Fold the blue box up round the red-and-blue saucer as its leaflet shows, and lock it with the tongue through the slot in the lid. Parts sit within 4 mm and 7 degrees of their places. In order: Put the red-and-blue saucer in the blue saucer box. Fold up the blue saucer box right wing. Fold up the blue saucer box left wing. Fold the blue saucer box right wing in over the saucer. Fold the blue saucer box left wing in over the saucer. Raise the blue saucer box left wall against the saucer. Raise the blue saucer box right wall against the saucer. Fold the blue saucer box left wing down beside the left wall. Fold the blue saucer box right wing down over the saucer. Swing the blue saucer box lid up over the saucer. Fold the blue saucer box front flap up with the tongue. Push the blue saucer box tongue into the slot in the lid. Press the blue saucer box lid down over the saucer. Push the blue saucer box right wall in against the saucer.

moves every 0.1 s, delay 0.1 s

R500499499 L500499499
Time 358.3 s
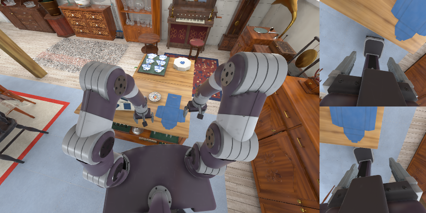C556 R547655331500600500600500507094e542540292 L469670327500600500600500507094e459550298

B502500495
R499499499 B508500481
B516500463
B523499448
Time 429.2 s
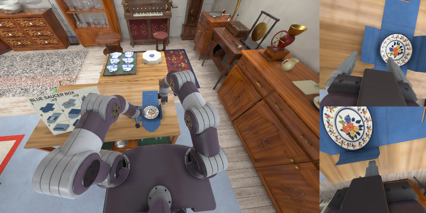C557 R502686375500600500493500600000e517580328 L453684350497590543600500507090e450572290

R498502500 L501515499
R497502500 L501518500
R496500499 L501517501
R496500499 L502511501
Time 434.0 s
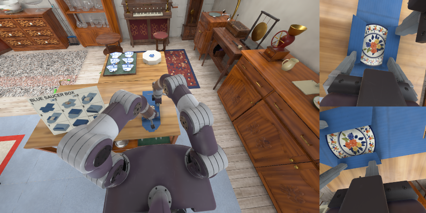C557 R491691375500600500493500600000e511586328 L476692352497590544600500507094e465578299

R516498518 L500502500
R514498518501500500500
R509502519502500500500 L500502499
R504507520503500500500
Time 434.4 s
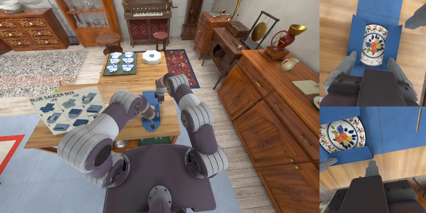C556 R497690383500600501493499600000e515589332 L476693352497590543600500507093e465578299

R501509521503500500500
R500508521503500500500
R499509516
R498510511
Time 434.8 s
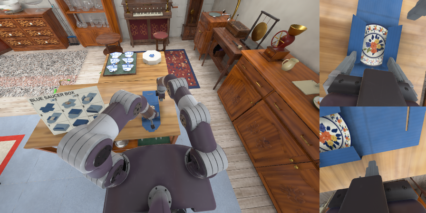C557 R497694391500600505493495600000e515598335 L476693352497590543600500507094e465578299

R498511507
R498511506
R498510504
R499507501
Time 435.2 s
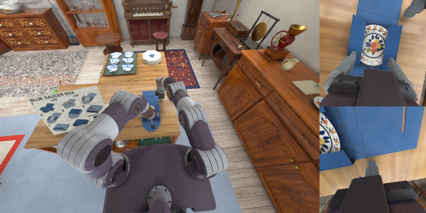C557 R497699395500600505493495600000e515605336 L476693352497590544600500507094e465578299

R500505499
R500504498
hold
hold
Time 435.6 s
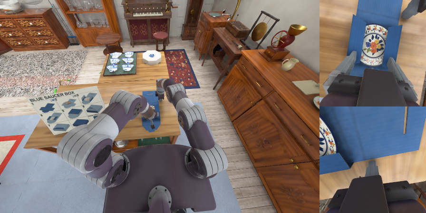C556 R496701395500600505493495600000e515606336 L476693352497590544600500507094e465578299

R498501498
R497501497
R495501497
R495501497 L499502499
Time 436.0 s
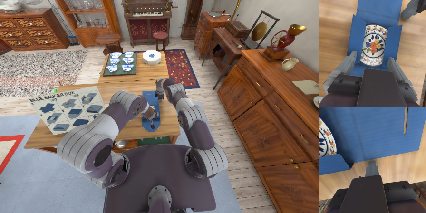C556 R495701395500600505493495600000e514606336 L476693352497590544600500507094e465578299

R495501498
R496500498
R497499499
R497497499
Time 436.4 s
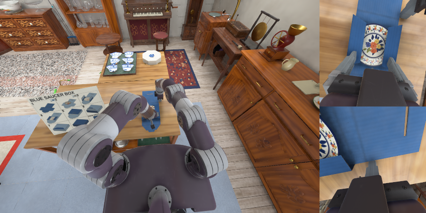C556 R494701394500600505493495600000e513607336 L476693352497590544600500508094e465578299

R497495499
R498494498 L500502499
R499493498
R500492498
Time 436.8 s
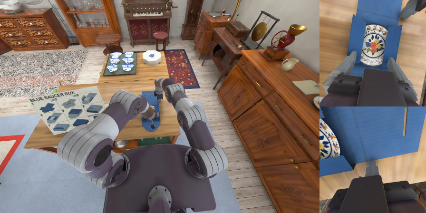C557 R494699394500600505493495600000e513605335 L476693352497590544600500508094e465578299

R501491498
R501492498
R500494498
hold
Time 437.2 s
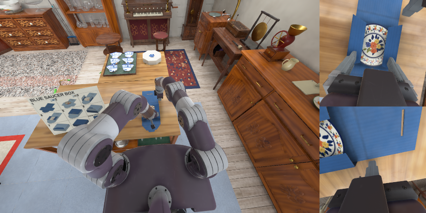C556 R494696394500600505493495600000e513602335 L476693352497590544600500508094e465578299

hold
hold
R498498503501507502514 L500503499
R496498506502514504510
R496498507503517505500 L501503499
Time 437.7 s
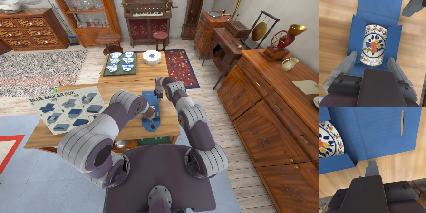C556 R493696395498600506499494600014e514602335 L476693352497590544600500508094e465578299

R496499506503517505500 L501504499
R496498506503517505505
R496498507502517505510
R496498507502517505500
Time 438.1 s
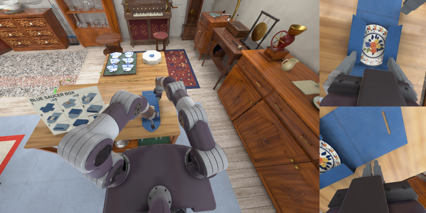C556 R492695398493599511524491597020e514602335 L476693352497590544600500508093e466579299

R496498507503517505505
R496497507503517505500
R496497507503517505505
R496498507502517505500
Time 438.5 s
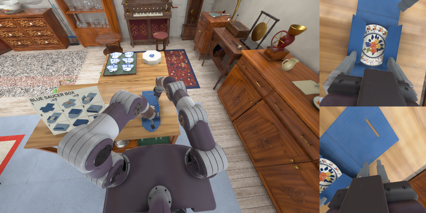C556 R490695401490598517548490587030e514601335 L476693352497590544600500508093e466579299

R496499506502517505505
R496499506503517505500
R496498506503517505505
R496497507503517505500
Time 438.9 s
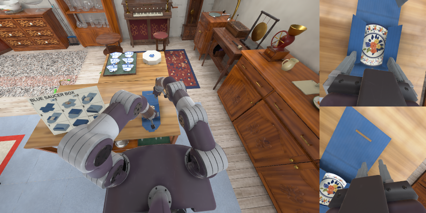C556 R488695404488597523569492572040e514601335 L476693352497590544600500508093e466579299

R496497507503517505505
R496497508503518505500
R497497508502518505505
R498497507502517505500
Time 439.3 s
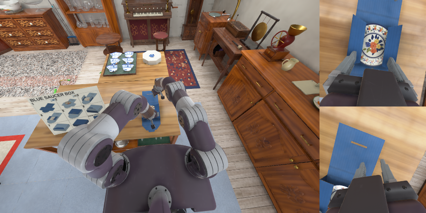C556 R487694407488595530586495552050e513602335 L476693352497590544600500508093e466579299

R498497506503517505505
R498498507503517505500
R497499507503517505505
R497499507503517505500
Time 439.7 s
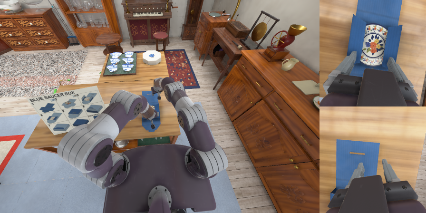C556 R486693410489593536596500529060e512602334 L476693352497590544600500508093e466579299

R497499507503516504500
R496505506503510503500
R495512505504504502500
R496514503
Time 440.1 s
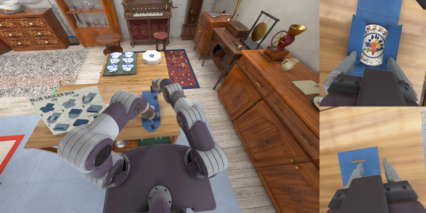C556 R484695413492591541599504511060e510606334 L476693352497590544600500508093e466579299

R497511501
R498507501
R499505500
R499502499
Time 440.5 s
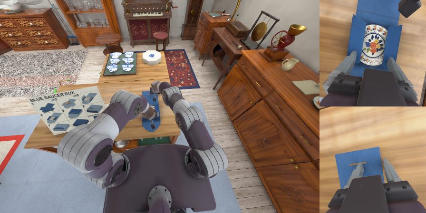C556 R483699414491590543599505510060e510611334 L476693352497590544600500508093e466579299

hold
hold
R499501499
R497501499
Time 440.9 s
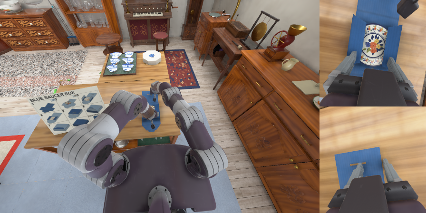C556 R483699414492590543599504510060e509611334 L476693352497590544600500508093e465579299

R496500499
R496500499
hold
hold
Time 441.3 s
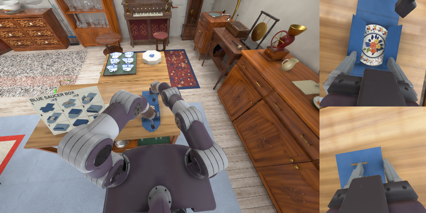C556 R482699414492590543599504510061e509611334 L476693352497590544600500508094e465579299

hold
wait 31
R499500499500500500497
R499500499500500500496
hold
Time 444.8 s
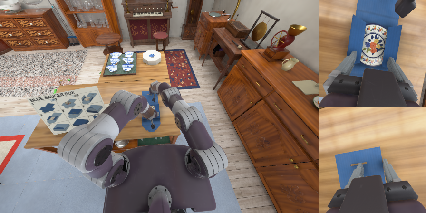C556 R482699414492590543599504510057e509611334 L476693352497590544600500508094e465579299

hold
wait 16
R499499499
R499498499500499502500
R499496499500499503500
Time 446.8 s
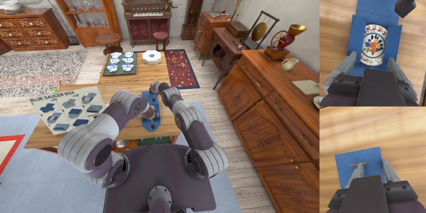C556 R482699414491590543599505511057e509611334 L476693352497590544600500508094e465578299

R499493498500498504497
R499491497499497506509
R500489497499496508497
R502486497499495510500
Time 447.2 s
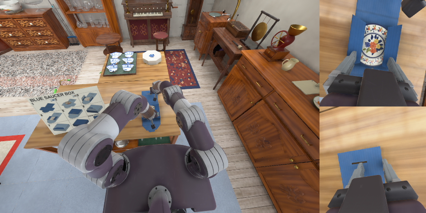C556 R481696413482589542598512515051e512606335 L476693352497590544600500508094e466579299

R503484496499494512500
R502482496499494512500
R501488498499496508500
R500495499
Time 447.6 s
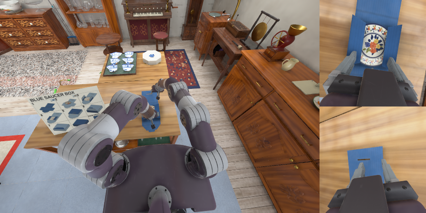C556 R482690412467586540594527521051e517601334 L476693352497590544600500508094e465579299

hold
hold
R495501497502496498490
R490504494504491495480
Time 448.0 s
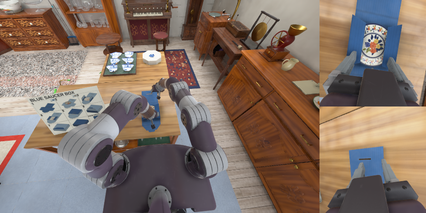C556 R481690412466585539594526524045e517601334 L476693352497590544600500508094e465579299

R488506492504489494500
R490506492504490493490
R490506493504490493500
R489506494505489494489
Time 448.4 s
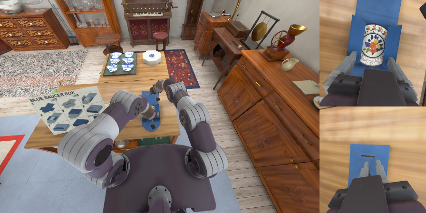C556 R477693409469586539591515539021e514602333 L476693352497590544600500508093e466579299

R489505494505489494500
R488505493504490493490
R488505493504490493500
R490506493504490494500
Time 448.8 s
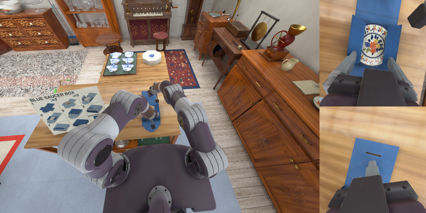C556 R472695407471587540585504553000e510604332 L476693352497590544600500508093e466579299

R494508495503494497500
R498510498501498499500
R500509500
R501506500
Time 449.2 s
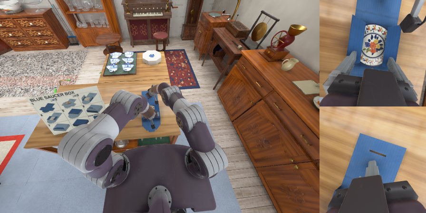C556 R470699406471587541581500558000e509606332 L476693352497590544600500508093e466579299

hold
R501505500500500500500
hold
hold
R502504500 L500503499501502500500
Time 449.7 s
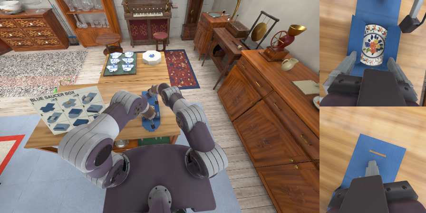C556 R470699406471586541581500558000e509607332 L476693353497590544600500508093e466579300

R505504500 L501502498504503500500
R510504501 L501502498505506501500
R515505501 L502502498505508501500e495508489
R518504501e508497504 L502503497505509501500e497504494
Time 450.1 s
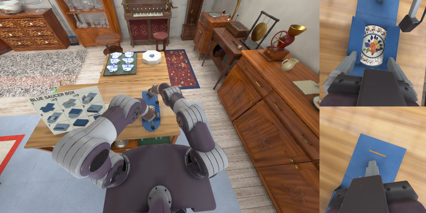C556 R472699406470586541581500558000e511606332 L477692353498587550600500504094e464581295

R519504500 L502503496505509500500
R518504500 L502503496504508500500
R515504499 L501503496503506500500
R510504499 L500503497501504501500
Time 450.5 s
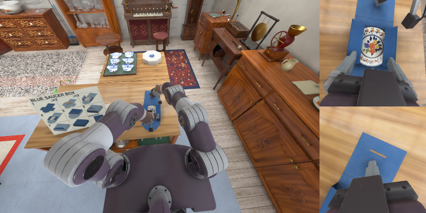C556 R478699407470586541581501558000e514605333 L478693352505582557600499493094e461584290

R506504499 L500503497500502501500
hold
hold
R506504499 L500503498
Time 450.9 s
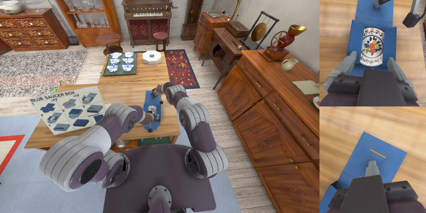C556 R480699406470586541581500558000e514605333 L478693352506581558600500490094e461584290

R510505498 L500502498500502500500
R515505497 L499502498502503500500
R519505496 L500502498503505500500
R523505494 L501501498504507500500
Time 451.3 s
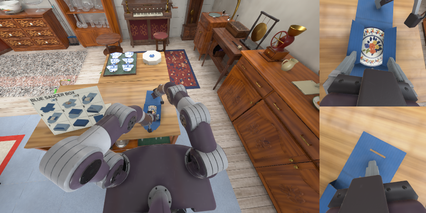C556 R483699406470586541581500558000e517604332 L478693352508580560599500487094e461584290

R525504492 L502502498504509500500
R524504491 L503502498504510499500
R523505491 L502502497504509499500
R522505490 L502502497504509499500
